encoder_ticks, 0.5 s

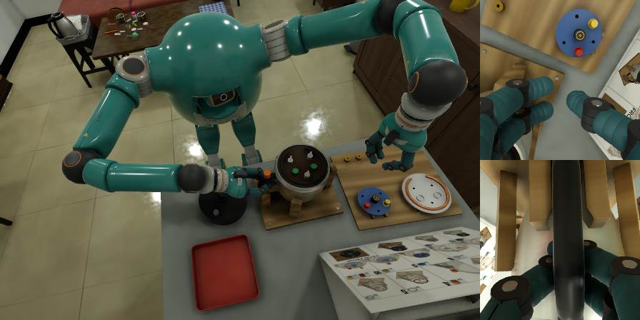R joints 101 54 -70 107 107 -34 -116, 484 98 131, 1 84 -54, -100 1 0, 0, tips 0 14 137, 12 -1 141, -12 -4 141. L joints 141 83 -100 83 -68 97 45, 544 360 244, 0 0 -100, 95 32 0, 10, tips 0 14 144, 12 -13 146, -12 -13 146. Torso joints 375. Base. Camera 798 20 784, -54 1 -84, 19 97 -11
3199,2661,1247,3264,3261,1663,730,0,0,14,137,12,-1,141,-12,-4,141,3649,2995,908,2988,1276,3150,2566,10,0,14,144,12,-13,146,-12,-13,146,375,0,0,2048

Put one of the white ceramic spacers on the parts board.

3196,2666,1252,3263,3269,1658,721,0,0,32,122,12,-19,131,-12,-19,132,3738,2967,904,3234,1351,3111,3118,11,0,14,146,12,-14,147,-12,-13,147,375,0,0,2048
